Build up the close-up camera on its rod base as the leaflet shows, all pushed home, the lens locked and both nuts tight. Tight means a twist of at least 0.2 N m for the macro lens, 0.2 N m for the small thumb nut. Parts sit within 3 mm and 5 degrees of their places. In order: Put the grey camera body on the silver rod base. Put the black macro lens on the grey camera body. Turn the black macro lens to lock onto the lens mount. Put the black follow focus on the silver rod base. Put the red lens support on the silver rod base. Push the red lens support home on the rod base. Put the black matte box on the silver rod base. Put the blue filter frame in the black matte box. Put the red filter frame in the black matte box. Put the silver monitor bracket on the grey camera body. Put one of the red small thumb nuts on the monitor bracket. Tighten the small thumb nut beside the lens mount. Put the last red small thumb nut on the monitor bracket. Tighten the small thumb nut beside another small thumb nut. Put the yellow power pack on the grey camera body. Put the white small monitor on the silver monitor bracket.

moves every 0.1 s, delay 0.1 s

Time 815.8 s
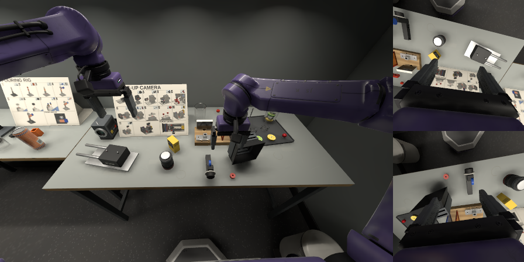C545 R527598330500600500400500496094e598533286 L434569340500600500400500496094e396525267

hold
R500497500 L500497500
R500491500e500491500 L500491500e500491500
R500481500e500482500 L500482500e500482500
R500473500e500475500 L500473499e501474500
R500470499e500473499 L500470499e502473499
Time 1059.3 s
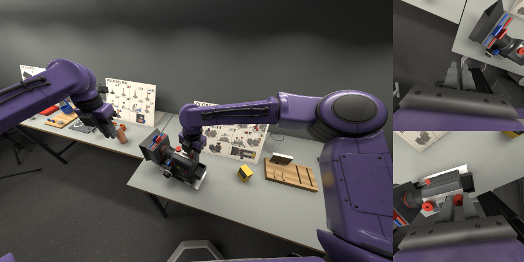C545 R495620333500600500578500437024e571542305 L420591337500600500599500487012e376551267

R499502500500569500500
R499502501500569500500
R500502501500568499500e479478484
R500502501500568499500
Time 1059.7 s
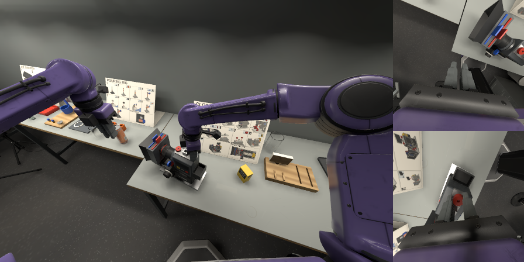C545 R495620333500600500503500400023e565533299 L420591337500600500599500487012e376551267

R500502501500568500500
R500502501500568500500
R500502501500569500500e474483482
R500502500500569500500
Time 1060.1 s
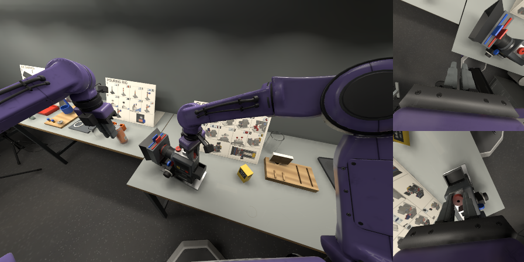C545 R495619333500600500427500432023e557525293 L420591337500600500599500487012e377551267

R500502500500568500500
R500502500500568500500
R500502500500564500500
R500502500500545500500
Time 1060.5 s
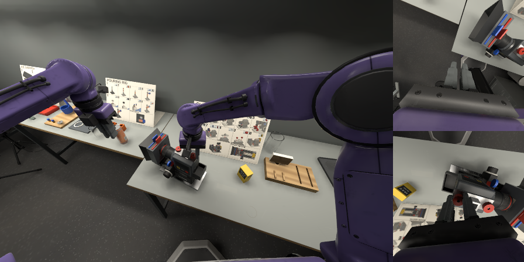C545 R496620333500600500401500511023e547520285 L420591337500600500599500487012e376551267

hold
R500502500500506500500
hold
hold
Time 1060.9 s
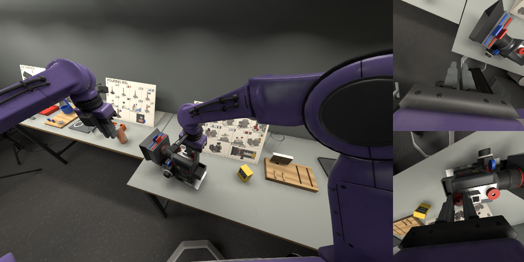C545 R496620333500600500413500549023e542518281 L420591337500600500599500487012e377551267

R500500500500500500500
hold
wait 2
R500500500500500500510
R500500500500500500506
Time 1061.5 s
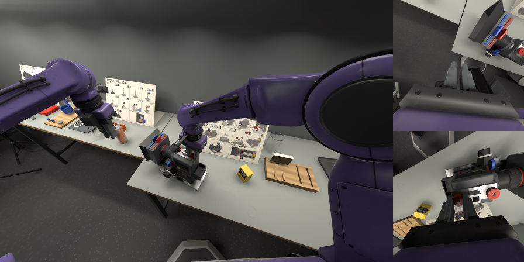C545 R496620333500600500413500549024e542518281 L420591337500600500599500487012e377551267

hold
R500492500
R499481499500498500504
R499479499500481500500
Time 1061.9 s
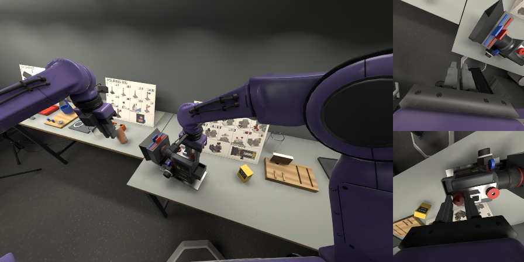C545 R496618333500600500413500549029e542518280 L420591337500600500599500487012e377551266

R499486499500457500500
R501495500499439500500
R501500501499433500500e530512523
R501501501500432500500
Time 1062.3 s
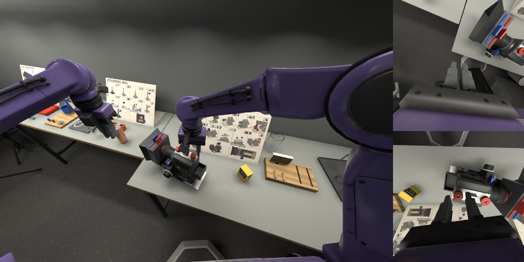C545 R496613333500600499400500498033e549518283 L420591337500600500599500487012e377551267

R500501501500432500500
R500500500500431500500e526518522
R500499499500431500500
R500500500500432500500
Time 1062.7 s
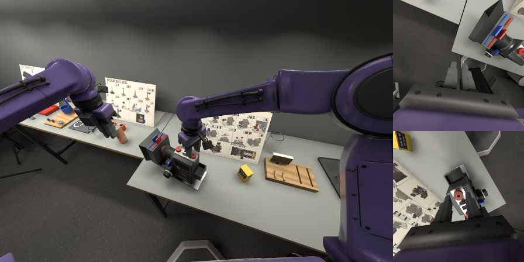C545 R496614333501600499437500423033e558523291 L420591337500600500599500487012e377551267

R500500500500432500500e522523520
R500501500500432500500
R500500500500432500500
R500500500500431500500e516527516
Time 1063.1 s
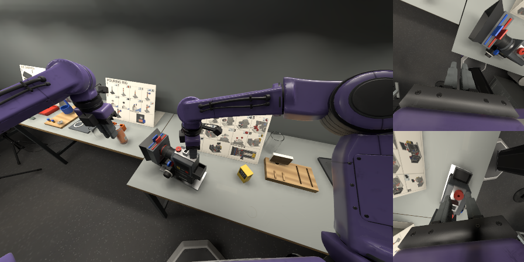C545 R496614333501600500517500402033e566531298 L420591337500600500599500487012e377551266

R500500500500431500500
R501500500500432500500
R501500500500432500500e512528513
R500501500500431500500
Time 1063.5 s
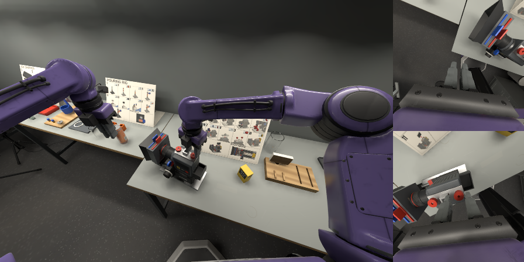C545 R496613333501600500586500449033e572540303 L420591337500600500599500487012e377551266

R500501500499431500500
R500500500500432500500e506528510
R500500499500432500500
R500500500500432501500
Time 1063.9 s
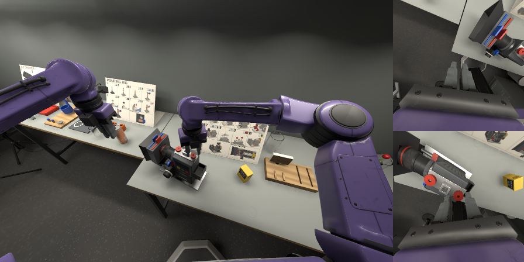C545 R496613333500600500595500533033e575550307 L420591337500600500599500487012e377551266

R500500500500431500500e503527507
R500500500500431500500
R500501499500433500500e500528506
R500506500500451500500
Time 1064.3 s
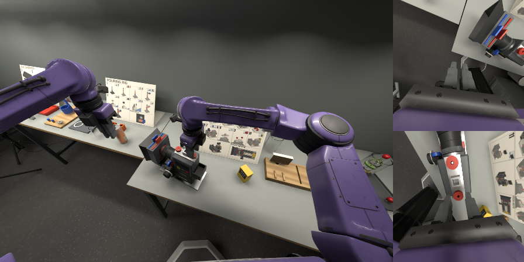C545 R496613333500600500536500593033e576560310 L420591337500600500599500487012e377551266

R500513500499474500500
R500516500
R500514500500499500500
R500508499
